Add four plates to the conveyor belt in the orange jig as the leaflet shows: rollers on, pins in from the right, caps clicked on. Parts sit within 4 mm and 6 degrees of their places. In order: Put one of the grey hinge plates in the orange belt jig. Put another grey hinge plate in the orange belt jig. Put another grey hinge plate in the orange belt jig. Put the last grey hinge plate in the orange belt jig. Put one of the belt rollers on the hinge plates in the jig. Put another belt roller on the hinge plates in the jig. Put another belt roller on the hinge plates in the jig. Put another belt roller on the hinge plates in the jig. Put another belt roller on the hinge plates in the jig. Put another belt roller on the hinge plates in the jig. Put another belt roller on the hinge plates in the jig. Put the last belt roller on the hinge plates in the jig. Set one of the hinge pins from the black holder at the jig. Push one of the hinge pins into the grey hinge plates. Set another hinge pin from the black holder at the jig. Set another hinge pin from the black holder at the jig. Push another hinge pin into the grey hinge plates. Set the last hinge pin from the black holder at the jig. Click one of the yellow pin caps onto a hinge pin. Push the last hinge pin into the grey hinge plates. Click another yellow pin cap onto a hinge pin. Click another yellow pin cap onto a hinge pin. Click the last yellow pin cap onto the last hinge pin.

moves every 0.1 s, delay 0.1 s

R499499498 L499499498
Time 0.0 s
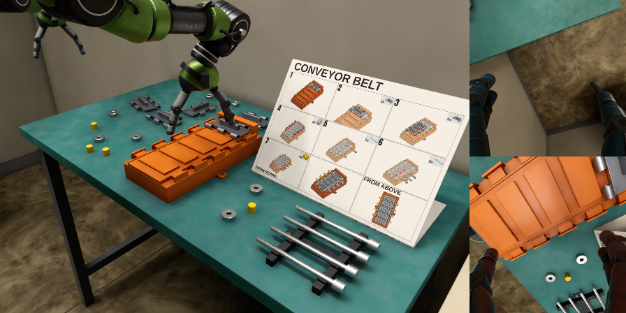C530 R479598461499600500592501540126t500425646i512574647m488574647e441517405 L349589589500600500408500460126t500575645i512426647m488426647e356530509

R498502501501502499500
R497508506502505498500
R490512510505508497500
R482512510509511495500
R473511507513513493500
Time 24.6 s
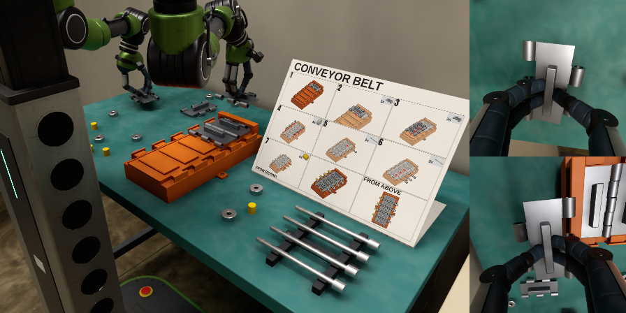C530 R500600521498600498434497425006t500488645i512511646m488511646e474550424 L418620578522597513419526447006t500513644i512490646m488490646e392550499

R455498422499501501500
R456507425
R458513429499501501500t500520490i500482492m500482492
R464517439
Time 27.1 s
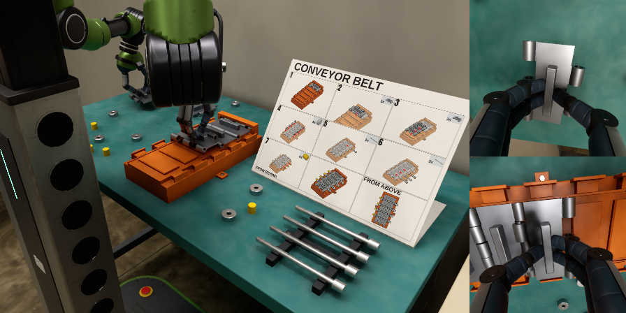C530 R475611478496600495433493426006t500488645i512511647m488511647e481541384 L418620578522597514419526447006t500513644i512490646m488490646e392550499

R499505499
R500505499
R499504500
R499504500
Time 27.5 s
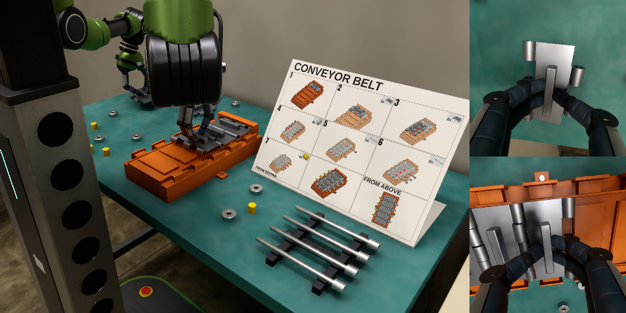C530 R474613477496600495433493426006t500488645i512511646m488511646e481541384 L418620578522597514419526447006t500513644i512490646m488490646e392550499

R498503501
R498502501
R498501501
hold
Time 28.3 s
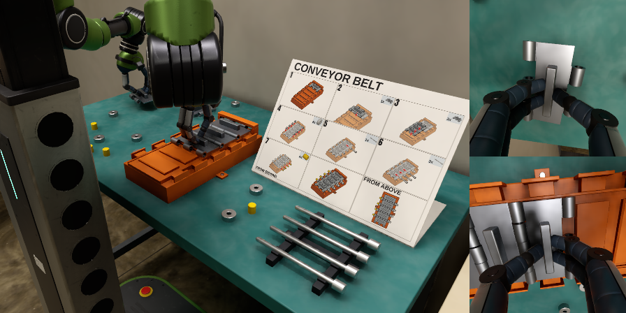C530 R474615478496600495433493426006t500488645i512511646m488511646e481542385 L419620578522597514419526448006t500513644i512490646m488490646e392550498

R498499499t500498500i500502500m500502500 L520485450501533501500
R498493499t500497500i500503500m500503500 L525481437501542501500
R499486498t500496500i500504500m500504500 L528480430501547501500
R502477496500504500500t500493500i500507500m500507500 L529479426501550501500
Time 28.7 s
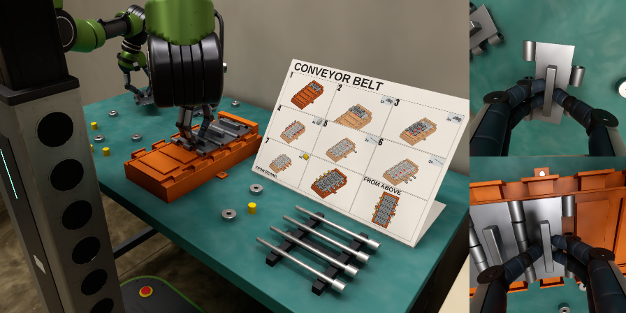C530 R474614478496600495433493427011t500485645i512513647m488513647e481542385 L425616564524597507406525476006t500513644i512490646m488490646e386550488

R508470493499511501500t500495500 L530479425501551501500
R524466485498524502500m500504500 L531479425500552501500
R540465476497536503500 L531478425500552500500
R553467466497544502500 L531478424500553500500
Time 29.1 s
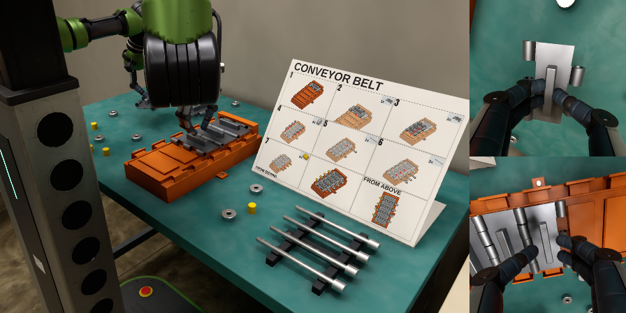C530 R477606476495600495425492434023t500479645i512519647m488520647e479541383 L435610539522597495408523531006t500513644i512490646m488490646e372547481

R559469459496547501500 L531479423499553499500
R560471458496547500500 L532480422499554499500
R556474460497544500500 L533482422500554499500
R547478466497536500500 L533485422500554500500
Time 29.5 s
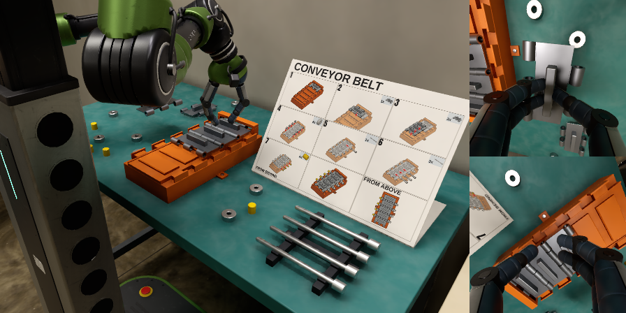C530 R495595465489599496403488479024t500479645i512520647m488520647e462539380 L445603514515598484441522578006t500513644i512490646m488490646e362546491

R537483474497528499500 L533487422500555500500
R528487482498520499500 L532492423501555501500
R520491487498514499500 L531497425501555501500
R514494491499510499500 L528505431502554501500
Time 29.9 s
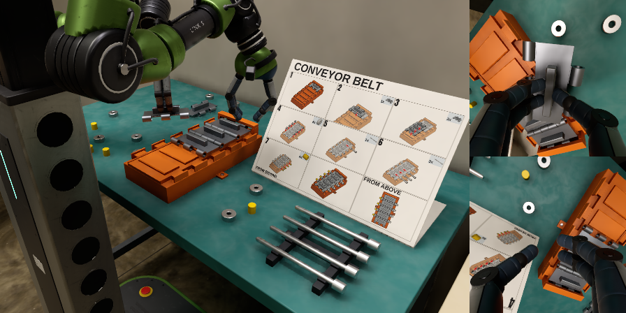C530 R508589456487599498402488514024t500479645i512520647m488520647e449540388 L455599489503598480496520598006t500513644i512490646m488490646e370548502

R509496493 L524511440502551501500
R505497496500504500500 L517514455502543500500
R502498498500503500500 L511514469501534500500
R501498499 L506513482500522500500
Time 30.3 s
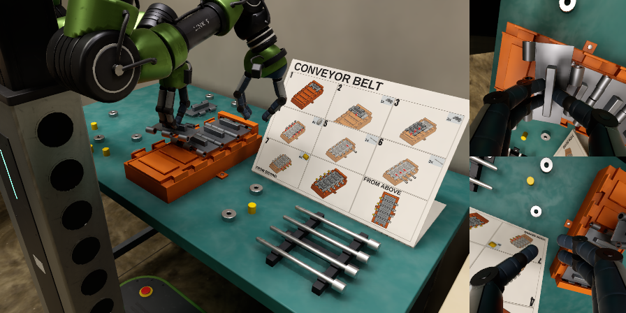C530 R512588453488599498403488523024t500479645i512520647m488520647e447541392 L462602469491598485550518585006t500513644i512490646m488490646e382550502

L504513491
L502512497
R499500500 L501510499
L500507500
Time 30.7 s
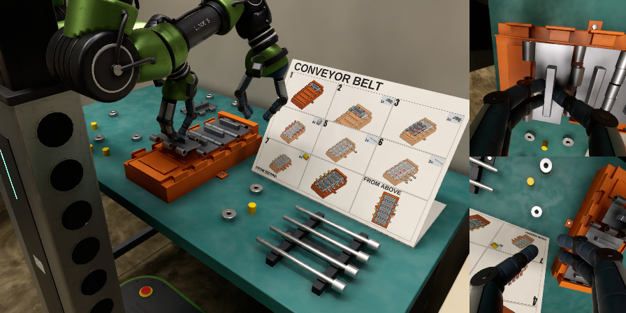C530 R512587453488599498404488525024t500479645i512520647m488520647e447541393 L464606465488598487565518574006t500513644i512490646m488490646e384550501

hold
L499502500
L499500500500501500500
hold
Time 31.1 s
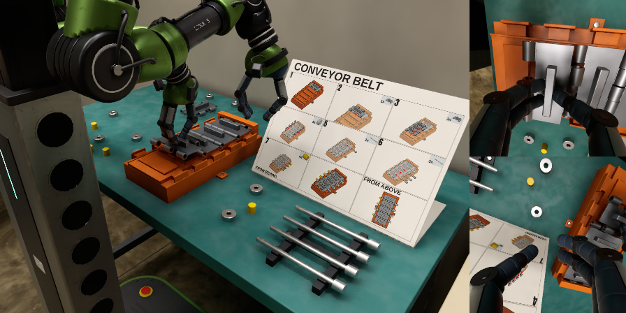C530 R512587453488599498404488525024t500479645i512520647m488520647e447541392 L464609465488598487565518574006t500513644i512490646m488490646e384550501

hold
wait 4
R499500501 L499499501
hold
hold
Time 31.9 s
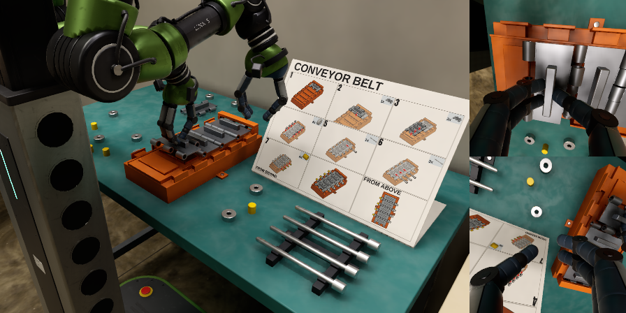C530 R512587453488599498404488525024t500479645i512520647m488520647e447541392 L464609465488598487566518573006t500513644i512490646m488490646e384550501

hold
hold
L499501500501500500500
L498502500502500499500t500481492i500517492m500516492
L498503500
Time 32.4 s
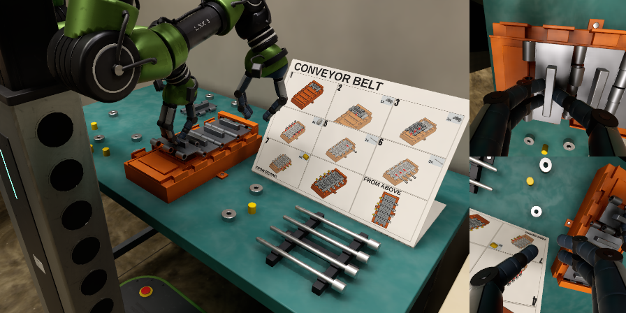C530 R512587453488599498404488525024t500479645i512520647m488520647e447541392 L464609465488598488566517573006t500513644i512490646m488490646e384550502

L499503500
L500503499
L500503499
L501504499
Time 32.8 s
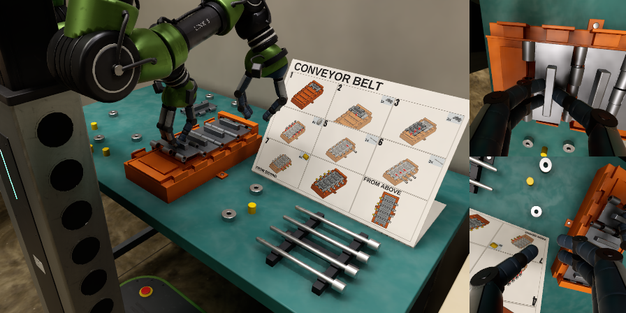C530 R512587453488599498404488525024t500479645i512520647m488520647e447541392 L463610465489599489566516573006t500513645i512490646m488490646e384550502

L501505499
L501506499
L500506499
L499505500
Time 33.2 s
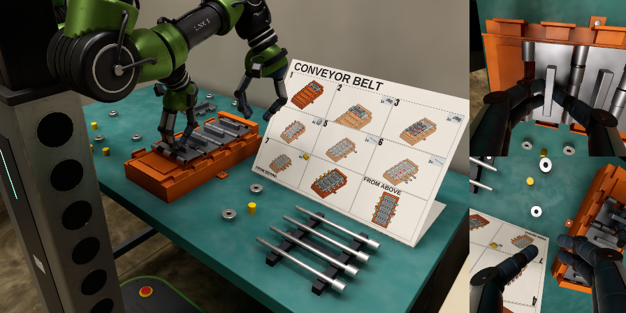C530 R512587453488599498404488525024t500479645i512520647m488520647e447541392 L464612465489599489566516573006t500513645i512490646m488490646e384550501

L499504500
L498504501
L498503501
L497503501
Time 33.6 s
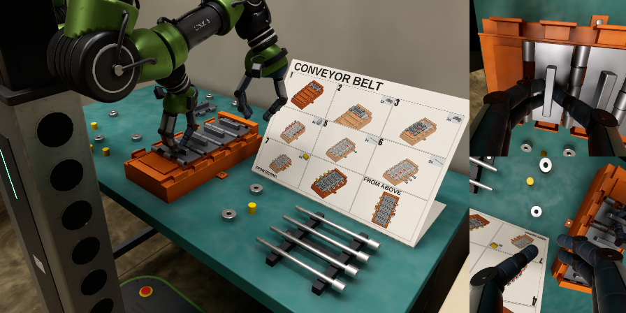C530 R512587453488599498404488525024t500479645i512520647m488520647e447541392 L464614465489599489566516573006t500513645i512490646m488490646e384550501

L497503502
hold
L500499500500500500500
L500500500
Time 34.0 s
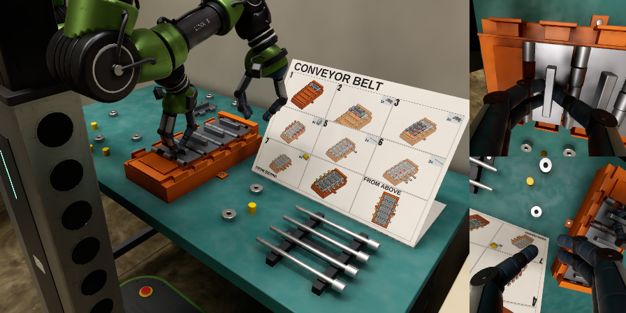C530 R512587453488599498404488525024t500479645i512520647m488520647e447541392 L464614465489599489566516573006t500513644i512490646m488490646e384550502

hold
hold
hold
hold
R497502506502505501500 L500500499500500501500t500485493i500514493m500513494
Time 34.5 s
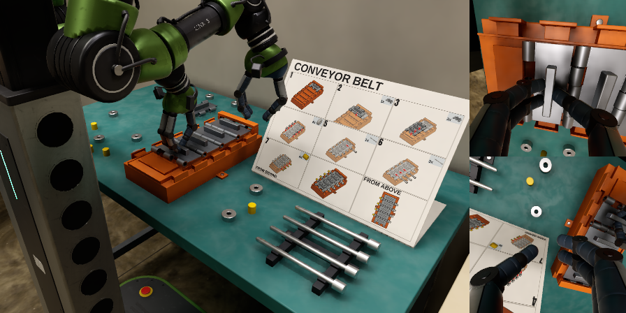C530 R512587453488599498404488525024t500479645i512520647m488520647e447541392 L464614465489599489566516573006t500513645i512490646m488490646e384550502

R494505514504512502500 L500501499t500494498i500505498m500505498
R490510527508524505500 Lt500501500i500499500m500499500
R485514539512536507500 L500499500t500502500i500498500m500498500
R481517550514545509500 L500493500t500503500i500497500m500497500
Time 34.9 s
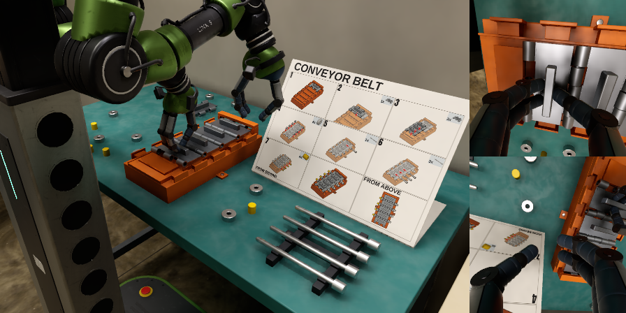C530 R510590459485599506409484539024t500479645i512520647m488520647e450542393 L464614465488599489566516573009t500514645i512488646m488488646e384550501

R477519558515550510500 L499485502500499500500t500504500i500496500m500496500
R476518562515552510500 L495477508500495500500t500506500i500493500m500493500
R475517564514553511500t500499500 L489475519500489501500t500504500
R475516563512553511500 L479480538499481502500
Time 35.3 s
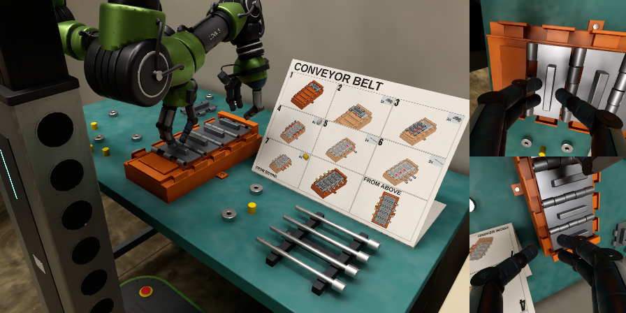C530 R503595478486594532445466576024t500479645i512520647m488520647e458546398 L463609466489599488564516575019t500519645i512483646m488483646e384550502

R474515561510552511500 L470487557499475503500
R473513560507552512500 L462495570500471503500t500501501
R473512560505552513500i500501500m500501500 L459499576501470503500
R473510562503553513500 L458500574501470503500
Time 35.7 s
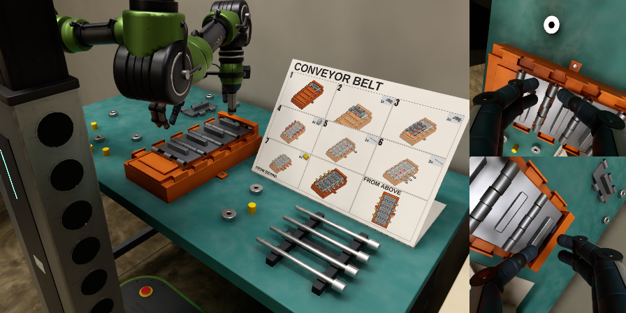C530 R496600498499588547500453588025t500478645i512520647m488520647e466548405 L454605484490598484541519589024t500521645i512480647m488480646e373548504

R474509564501554514500 L459500569502472503500
R475508565499554515500 L465500558502476502500
R475508566497555516500 L472500547502480502500
R476508566496555517500 L479500535502485501500
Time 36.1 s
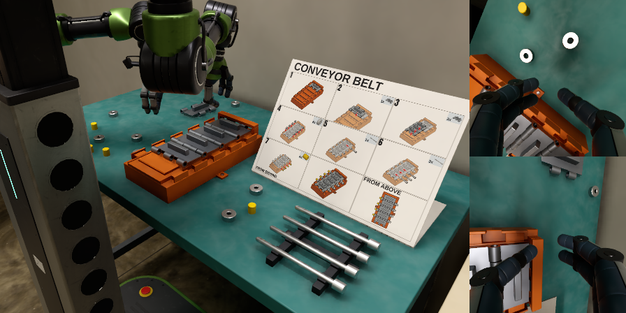C530 R488604519514589544556457570026t500478645i512521647m488521647e473550420 L442605506492598482511519597024t500522646i512480647m488480646e359545497

R476507565495555517500 L486500525502490501500
R477506564495555517500 L490500516502494501500
R477505562495555517500 L493500510501496501500
R478505560494555517500 L494500506501497500500
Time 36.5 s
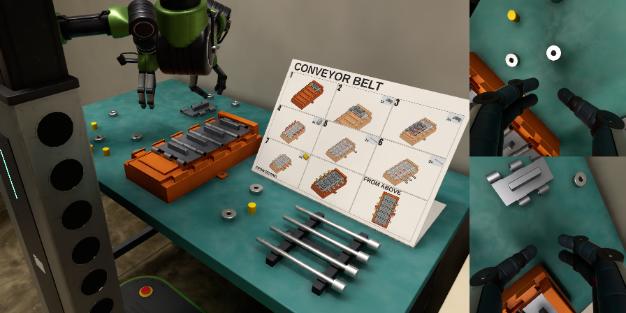C530 R481607540521594527593473524026t500478645i512521647m488521647e475549441 L438605514493598482500518598024t500522646i512480647m488480646e357544491

R478506558494555516500t500499500i500501500m500501500 L496500504
R480506553493554516500
R482505546493552515500
R486504536494545513500
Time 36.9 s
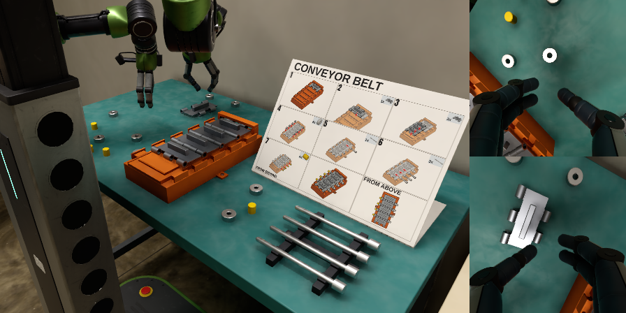C530 R474609558514599507594489467027t500477645i512522647m488522647e476543461 L436605516494598482498518598024t500522646i512480647m488480646e356543489

R491503525495536510500
R495505515497525506500
R497507507499515504500
R499508503500508502500
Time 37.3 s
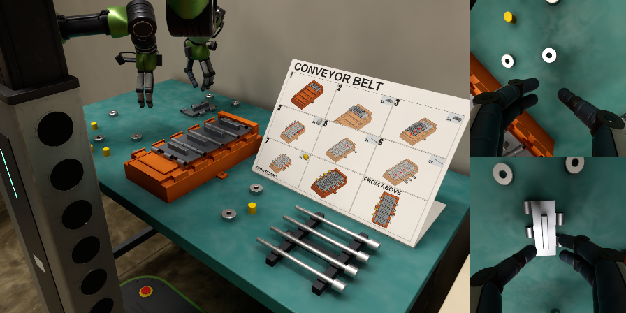C530 R470611566504600497575495434028t500477645i512522647m488522647e476537471 L436605516494598482498517598024t500522646i512480647m488480646e356543489

R500508500
R500506499 L500499499
R500504499
R500502499
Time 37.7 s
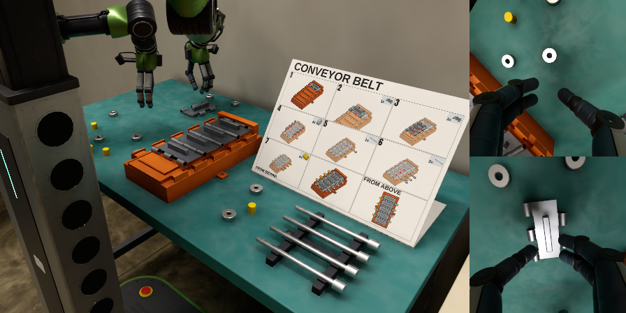C530 R470613567503600496571496430028t500477645i512522647m488522647e476536473 L436605516494598482498517598024t500522646i512480647m488480646e356543489

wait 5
R501499498 L500500498
hold
hold
L501499498
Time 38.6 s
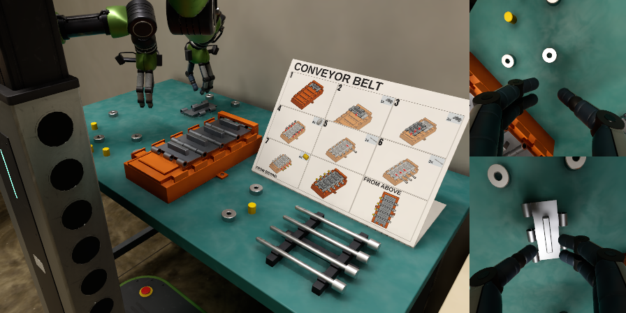C530 R470614566503600497572496430028t500477645i512522647m488522647e476537473 L436605516494598482498517598024t500522646i512480647m488480646e356543489

hold
hold
hold
R500506498
R500514497
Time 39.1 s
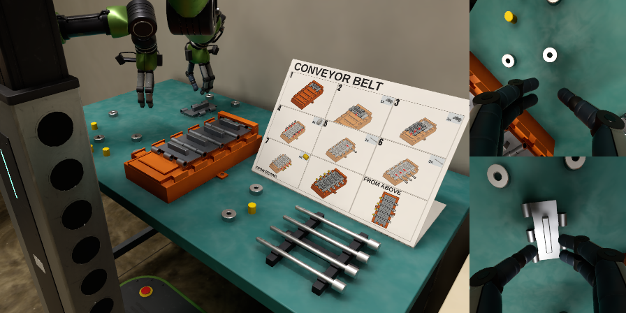C530 R470614566503600497572496430028t500477645i512522647m488522647e476537473 L437605516494598482498517598024t500522646i512480647m488480646e356543490

R500523496500499499500
R500528496
R500526496
R500521497
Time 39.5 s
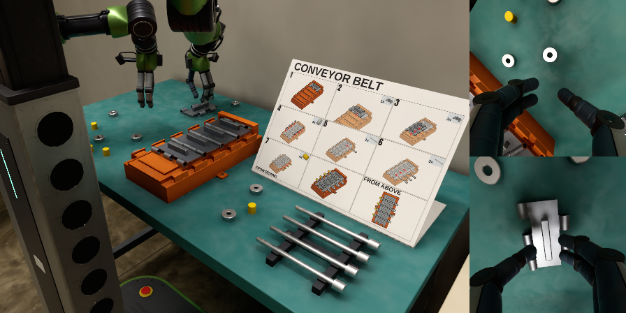C530 R470622566504600496572495431028t500477645i512522647m488522647e476535474 L437605516494598482498517598024t500522646i512480647m488480646e356543490

R500515498
R500510499t500504500i500496500m500495500
R500507499i500495500
Rt500504500i500495500m500495500
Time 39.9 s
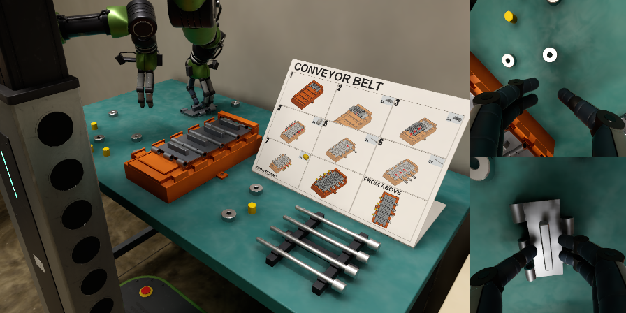C530 R470627565504600496572495431025t500479645i512520647m488520647e476534477 L437605516494598482498517598024t500522646i512480647m488480646e356543490

Rt500504500i500495500m500495500
R500500499t500504500i500495500m500495500
Rt500504500i500495500m500495500
Rt500504500i500495500m500494500
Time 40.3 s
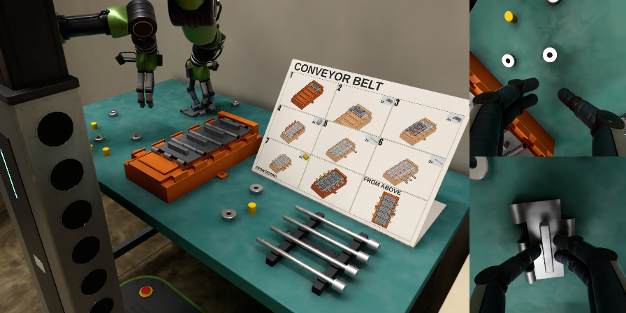C530 R470628565504600496572495431014t500484645i512515647m488514647e476533478 L437605516494598482498517598024t500522646i512480647m488480646e356543490

Rt500504500i500495500m500494500
Rt500499500i500494500m500499500
Rt500504498i500496498m500496498
Rt500513494i500490495m500489495
R499496499t500521490i500486492m500484492
R499488499t500522489i500485492m500484492
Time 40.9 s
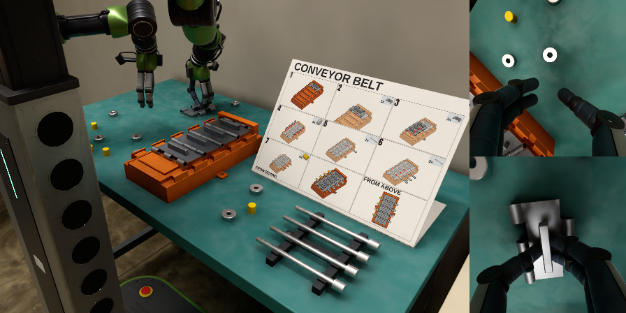C530 R470628565504600496572495431008t500486645i512510647m488511647e476533478 L437605516494598482498517598024t500522646i512480647m488480646e356543490

R499478494501497501500m500483492
R500468487501492502500t500520490i500484493
R500461471502485503500
R499457453502478504500
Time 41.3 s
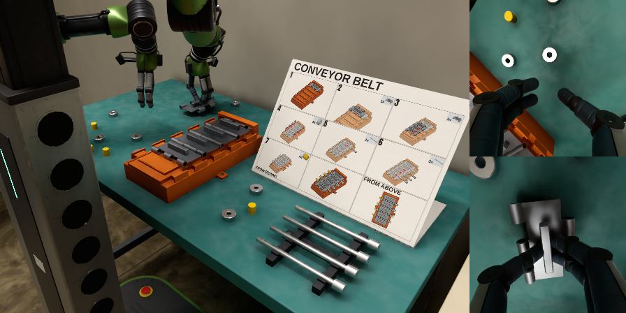C530 R470623564503600497574496433006t500487644i512510646m488510646e476536473 L437605516494598482498518598024t500522646i512480647m488480646e356543490

R497459437501473504500
R496461428500471504500
R495465423499471503500
R494469421499472502500
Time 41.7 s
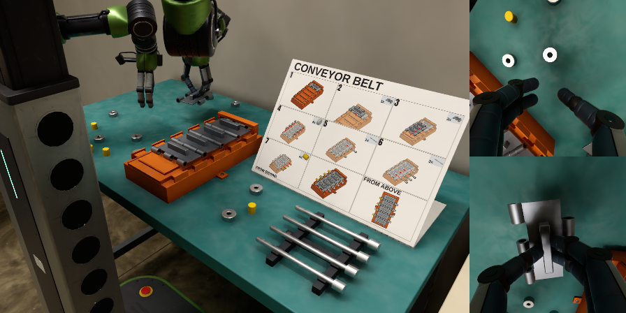C530 R469609547499600500589500455006t500487644i512510646m488510646e476545454 L437605516494598482498518598024t500522646i512480647m488480646e356543489

R492474419499472501500
R491479417499472501500
R489484416500472500500 L502500502i500499500m500499500
R486490415501472499500 L508501507501499500500
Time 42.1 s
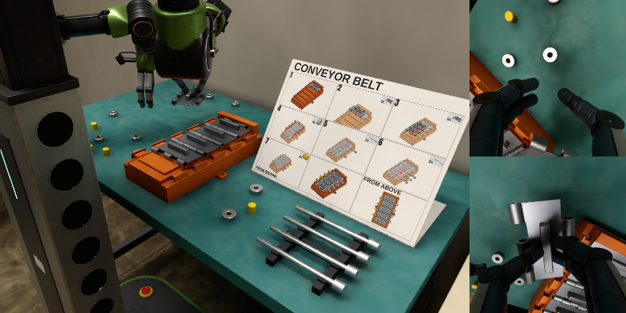C530 R467601522498600500599502485006t500487644i512510646m488510646e475550434 L437605516494598482498518598024t500522646i512480647m488480646e357543489

R483495415501471498500 L519503517502497500500t500502500i500498500m500498500
R482498415501470498500 L533504530503495500500
R481500416501470497500 L546506542504494499500t500503500i500497500m500497500
R481503416501469497500 L554508552504493499500
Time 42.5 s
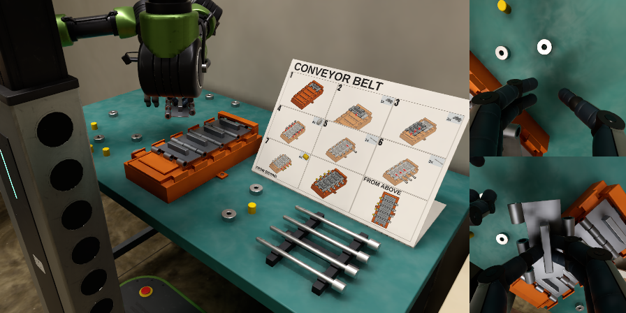C530 R462598495500600501599500517006t500487644i512510646m488510646e472550412 L442606521494598483495516599027t500523646i512479647m488479646e363546489

R481506417500467497500 L558509556504493499500t500503500i500497500m500497500
R483510421500466498500 L558509558504492499500
R486513432499467498500 L557508558504492499500t500503500i500497500m500497500
R489516447499471499500 L556506559504492498500
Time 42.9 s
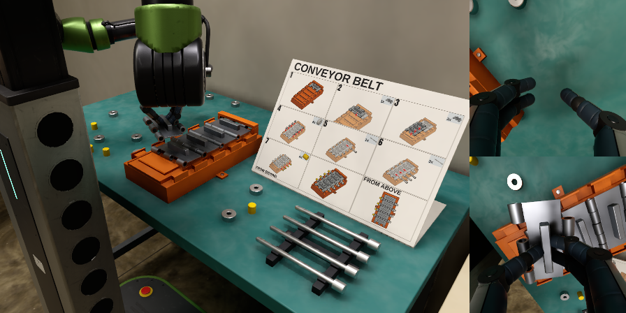C530 R456600468503600503586496551006t500487644i512510646m488510646e476544390 L460609538496599487487513598033t500526646i512476647m488476646e385550495

R493516465499478499500 L556506559504493498500t500503500i500497500m500497500
R496516480499486500500 L558507560504493498500
R498514491 L558509558504493498500t500503500i500497500m500497500
R499512496 L556509555504493498500
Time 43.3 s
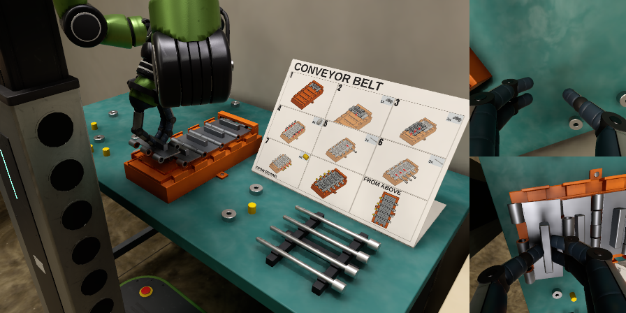C530 R453605454504600504569495572006t500487644i512510646m488510646e484540382 L479612557498599490479510597039t500529646i512473647m488473646e407549506

R499508499 L549508548503493498500t500503500i500497500m500497500
L539506539503494498500
R499502500 L527506527503495499500t500502500i500497500m500497500
L515508516502497499500
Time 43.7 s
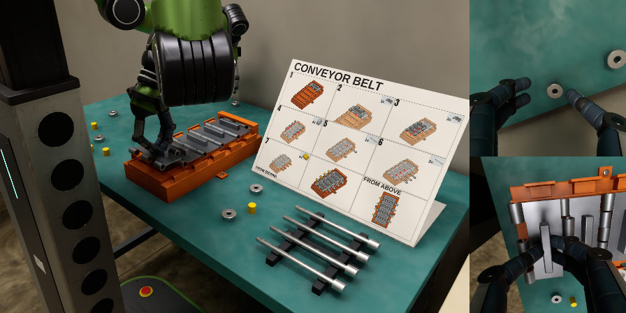C530 R454609453503600503567495574006t500487644i512510646m488510646e484540382 L495615572500600492472507596044t500531646i512470647m488471647e428541518

L507509508
R498499499 L502509503
L500507500
L499505500
